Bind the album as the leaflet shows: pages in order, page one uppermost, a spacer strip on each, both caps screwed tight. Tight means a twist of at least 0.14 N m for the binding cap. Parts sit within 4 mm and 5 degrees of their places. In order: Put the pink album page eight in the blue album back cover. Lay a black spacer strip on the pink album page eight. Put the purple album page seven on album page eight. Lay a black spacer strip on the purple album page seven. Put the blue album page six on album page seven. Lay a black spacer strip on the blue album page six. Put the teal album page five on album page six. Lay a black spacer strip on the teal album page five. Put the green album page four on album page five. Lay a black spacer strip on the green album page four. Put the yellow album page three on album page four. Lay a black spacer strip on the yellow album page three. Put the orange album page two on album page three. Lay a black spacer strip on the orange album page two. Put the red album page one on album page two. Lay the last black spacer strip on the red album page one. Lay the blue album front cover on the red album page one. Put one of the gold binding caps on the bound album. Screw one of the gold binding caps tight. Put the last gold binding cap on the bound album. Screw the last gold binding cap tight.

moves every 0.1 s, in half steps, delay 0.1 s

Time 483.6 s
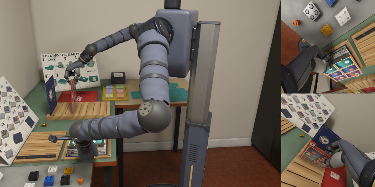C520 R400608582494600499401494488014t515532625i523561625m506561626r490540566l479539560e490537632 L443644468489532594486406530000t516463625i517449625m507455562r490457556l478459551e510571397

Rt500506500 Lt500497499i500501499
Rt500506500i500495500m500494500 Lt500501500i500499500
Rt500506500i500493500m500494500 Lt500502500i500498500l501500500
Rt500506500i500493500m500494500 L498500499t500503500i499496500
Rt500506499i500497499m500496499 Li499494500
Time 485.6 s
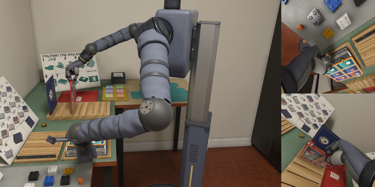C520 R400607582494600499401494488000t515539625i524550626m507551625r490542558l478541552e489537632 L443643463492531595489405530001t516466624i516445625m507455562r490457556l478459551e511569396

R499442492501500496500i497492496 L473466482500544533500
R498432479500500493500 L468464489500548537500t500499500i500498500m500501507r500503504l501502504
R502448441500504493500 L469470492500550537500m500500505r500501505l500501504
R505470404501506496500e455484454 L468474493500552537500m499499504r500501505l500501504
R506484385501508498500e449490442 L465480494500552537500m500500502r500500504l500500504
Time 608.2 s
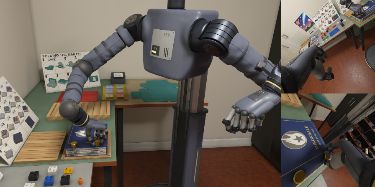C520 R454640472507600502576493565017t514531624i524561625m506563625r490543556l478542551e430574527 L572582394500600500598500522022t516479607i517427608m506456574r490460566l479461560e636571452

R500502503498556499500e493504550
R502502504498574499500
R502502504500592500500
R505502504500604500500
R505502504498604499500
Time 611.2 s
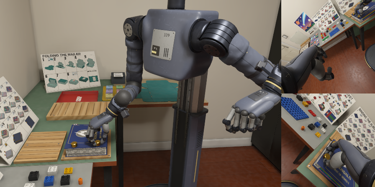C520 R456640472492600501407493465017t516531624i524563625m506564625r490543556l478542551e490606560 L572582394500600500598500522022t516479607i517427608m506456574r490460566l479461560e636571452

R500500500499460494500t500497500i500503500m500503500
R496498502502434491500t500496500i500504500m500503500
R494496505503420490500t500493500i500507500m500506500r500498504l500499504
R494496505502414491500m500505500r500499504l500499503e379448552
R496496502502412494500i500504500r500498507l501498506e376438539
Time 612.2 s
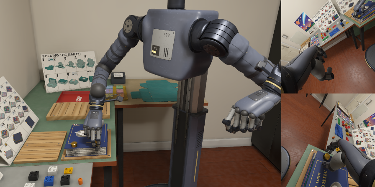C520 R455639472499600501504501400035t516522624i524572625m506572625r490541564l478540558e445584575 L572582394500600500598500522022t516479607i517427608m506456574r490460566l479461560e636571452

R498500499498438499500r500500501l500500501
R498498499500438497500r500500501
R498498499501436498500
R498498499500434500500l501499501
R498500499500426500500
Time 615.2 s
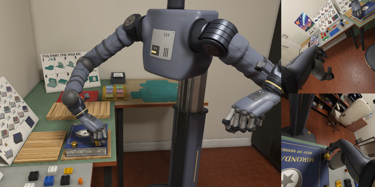C520 R455640472500600501593500463017t514531623i524564625m505563624r490541562l479540556e428574554 L571582394500600500598500522022t516479607i517427608m506456574r490460566l479461560e636571452

R500498500497572500500r500500497l500500498
R500498500500564500500t503517495l500500498
R502498501500558500500r499501497l500500498
R502498501499556502500
R502500501500556500500l500501498
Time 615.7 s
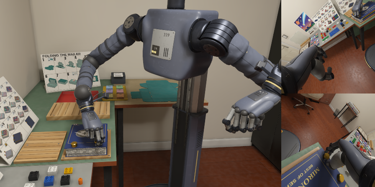C520 R455640472500600500550500413017t514531624i525563625m506563625r490541558l479541553e433575569 L571582394500600500598500522022t516479607i517427608m506456574r490460566l479461560e636571452

R502500501500556500500
R503500500500560500500r500501499l500501499
R503500500502566501500
R503500500502576501500
R503500500500588500500
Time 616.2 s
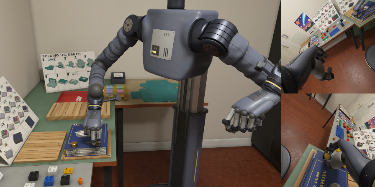C520 R455640472500600500495500400017t514531624i525563625m506563625r490542556l478542551e444583576 L571582394500600500598500521022t516479607i517427608m506456574r490460566l479461560e636571452

R503500500500598500500
R503500500502606501500t504517494r500501499e626578449
R502500497503612500500
R502500497503606500500
R504498498502566501500e567524440
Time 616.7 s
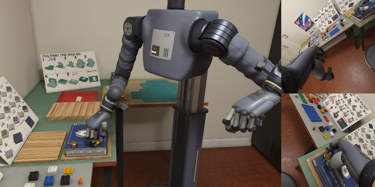C520 R455640473500600499416500445017t515530624i525563625m506562625r490543556l478542551e475602567 L572581394500600500598500522022t516479607i517427608m506456574r490460566l479461560e636571452

hold
hold
hold
Rm500493497
Ri497491496
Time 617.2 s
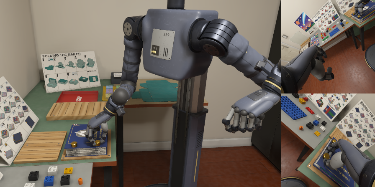C520 R455640473499600499404499471017t515531624i525563625m506562625r490543556l478542551e484605560 L571581394500600500598500521022t516479607i517427608m506456574r490460566l479461560e636571452

R502498497501500498500
hold
hold
R502498497500498500500t502513496i499493498m500495498
R502498497500494500500t501504499i500497499m500498499
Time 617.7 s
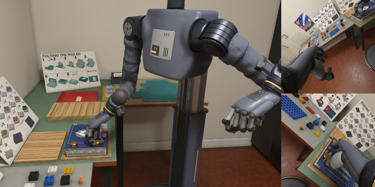C520 R455640472500600500404500471017t515531624i523564625m505562625r490543556l478542551e484606559 L571581394500600500598500522022t516479607i517427608m506456574r490460566l479461560e636571452

R501498498500492500500t500499500i500501500m500501500
R501498498498486499500t500498500i500502500m500502500
R501498498500460500500t500497500i500503500m500504500
R501500498500432500500t500496500i500504500m500504500
R502502501501410498500t500493500i500505500m501507500r500498504l501498503e398454563
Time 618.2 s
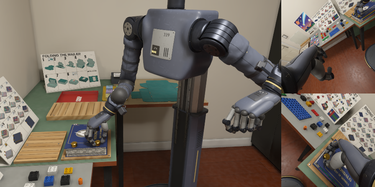C520 R455639472499600500410499456023t515528624i524566625m505565625r490543556l478542551e479604563 L572582394500600500598500522022t516479607i517427608m506456574r490460566l479461560e636571452

R499502502501398498500t500495500i500504500l500499503
R498500503500398497500r500498507l501498505
R499500502500404497500i500502500r500500504l500499503
R499500502498414499500r500500502
R499500502498424499500r500500502l500500502
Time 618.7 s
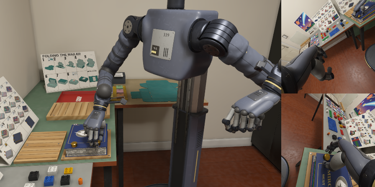C520 R456640472499600501479501402035t515522624i524571625m506572625r490541562l479540556e450588575 L571581394500600500598500522022t516479607i517427608m506456574r490460566l479461560e636571452

R499500502500434497500
R496498502501438498500r500500502
R497500500500440500500i500500501r500500502l500500502
R497500500500442497500
R497500500500440497500
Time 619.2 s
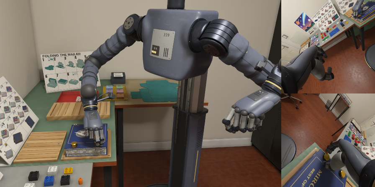C520 R455640472499600500541500409036t515522624i524572625m506572625r490541565l478540558e433575570 L571582394500600500598500522022t516479607i517427608m506456574r490460566l479461560e636571452

R498500499500436500500
R500500500500430500500
R500498500501422498500
R498500499502412501500
R500500497500404500500
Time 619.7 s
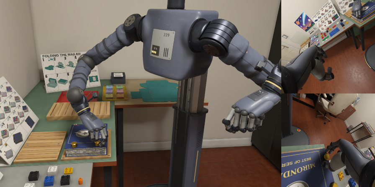C520 R455639472500600500588500452036t515522624i524572626m506572625r490541566l478540559e428573557 L571582394500600500598500522022t516479607i517427608m506456574r490460566l479461560e636571452

R501500498500396500500
R501500498502392501500
R498500499502390501500
R498500499502398501500e506484412
R500500500502436501500
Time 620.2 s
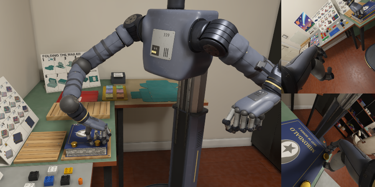C520 R455639471501600499589500546036t515522624i524572626m506572625r490541566l478540559e427572532 L571582394500600500598500522022t516479607i517427608m506456574r490460566l479461560e636571452

hold
hold
hold
R500500500
hold
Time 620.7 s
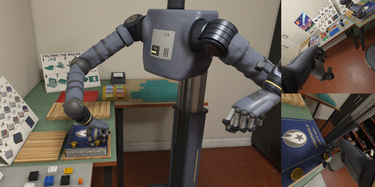C520 R455639472501600500573500569036t515522624i524572626m506572625r490541566l478540559e428570525 L571581394500600500598500521022t516479607i517427608m506456574r490460566l479461560e636571452

R500500500
hold
R499502502
hold
hold
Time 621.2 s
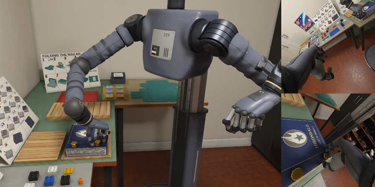C520 R455640472500600500573500569036t515522624i524572626m506572625r490541566l478540559e428570525 L571582394500600500598500522022t516479607i517427608m506456574r490460566l479461560e636571452

hold
R500500500500502500500t500507501i500494500m500492501
R500500500500504500500t500511501m500489501
R500500500500506500500i500493500m500495500
R500500500500508500500i500493499m500495499
R499500502500510500500t500504498i499497499
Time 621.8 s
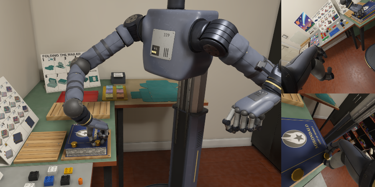C520 R455640471500600500574500567020t515530625i524566626m506564626r490541566l478540559e428570525 L571582394500600500598500522022t516479607i517427608m506456574r490460566l479461560e636571452

R499500502500516500500t501509497i499496499m500494498r500500497l501500498
R499500502500540500500t502511496i499495498
R499498502500568500500t502511497m500495498r500500497l501501497
R500498503500590500500t502513496i499494498m500494497r500500497
R500498503500604500500t503515495i499493498m500493497l500500498e495504596
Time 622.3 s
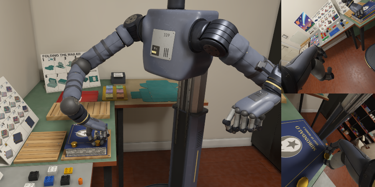C520 R455640471500600500592500540018t514531624i524564625m506563625r490541563l479540557e427572533 L571582393500600500598500522022t516479607i517427608m506456574r490460566l479461560e636571452

R500498503500608500500t503517494i499492498m499492497r500500497l500500498
R500498503499604502500t504518494l500500498
R502498504497592500500r500501497l500501498
R502498501498582499500l500501498
R502498501498574499500
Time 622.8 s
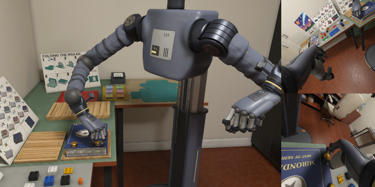C520 R454640472500600500586500448017t514531624i524564625m506562625r490541559l479541554e428573558 L571582394500600500598500522022t516479607i517427608m506456574r490460566l479461560e636571452

R503498502499566502500i498491497r499501498l500501498
R504498501499558502500
R504498501500556500500
R503498500500556500500
R503498500499556502500
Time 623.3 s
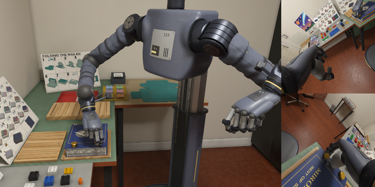C520 R455640472500600500540500408017t514531624i523564625m505562625r490542556l478542551e433574570 L571582394500600500598500521022t516479607i517427608m506456574r490460566l479461560e636571452

R503498500499560502500
R504498498500566500500
R506498499500576500500
R506498499499588502500
R504498498499600502500
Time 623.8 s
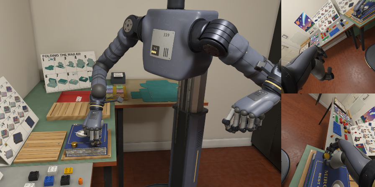C520 R455640473500600500481500402016t514531624i523564625m505562625r490542556l478542551e447585576 L571581394500600500598500521022t516479607i517427608m506456574r490460566l479461560e636571452

R504498498502608501500
R504500495502612501500e624572428
R504500495502606501500
R502498497500566503500
R502498497502524501500
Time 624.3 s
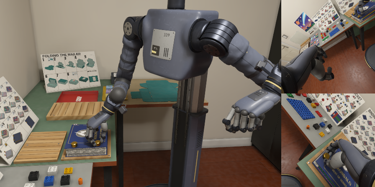C520 R455640473501600500408501462016t514531624i523564625m505561625r490542556l478542551e478604563 L572581394500600500598500522022t516479607i517427608m506456574r490460566l479461560e636571452

hold
R501498498500500500500
Rt503513496i499494498m500494497r500501500
R501498496500498500500t501505499i500498499m500498499
R501498496500494500500t500499500i500501500m500501500r500499500
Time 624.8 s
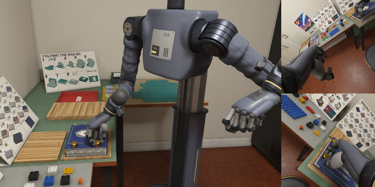C520 R455640473500600500404500471017t514531624i523564625m505562625r490542556l478542551e481605560 L571581394500600500598500521022t516479607i517427608m506456574r490460566l479461560e636571452

R500498497500492500500t500498500i500502500m500502500r500499500
R501498498500486500500t500497500i500503500m500503500
R501498498500460500500t500496500i500504500m500504500
R500500500500432500500t501493500i500505500m500509500r500500503l501498502e425468554
R499500502500410500500m501508500r500499504l500499503
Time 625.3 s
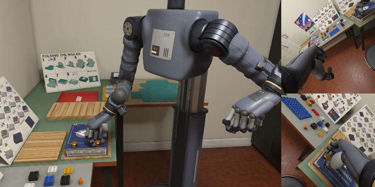C520 R456640472500600501410500456025t514527624i524568625m505566625r490542556l478542551e477604564 L572582394500600500598500522022t516479607i517427608m506456574r490460566l479461560e636571452

R498500503498398499500m501504500r500499507l501498505
R499500502498398499500i500501500l500499503
R497500500500404497500r500500504
R497498500500414497500r500500502l500500502
R497498500498424499500r500500502
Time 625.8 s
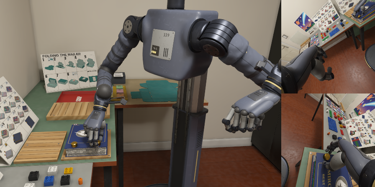C520 R455640472499600501479500402035t515521624i524572625m506572625r490540564l478540556e448587575 L571581394500600500598500522022t516479607i517427608m506456574r490460566l479461560e636571452

R499498502498432499500
R499498502500438497500l501500502
R497500500501442498500
R498502499500442500500
R501500498500440500500
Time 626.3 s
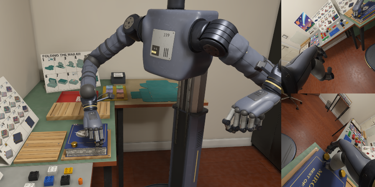C520 R455640472499600500541500409036t515521624i524572625m506572625r490540566l479539559e432574570 L571582394500600500598500522022t516479607i517427608m506456574r490460566l479461560e636571452

R500498500501438498500
R500500500501432498500
R501500498500422500500
R501500498500412500500
R500500497500404500500
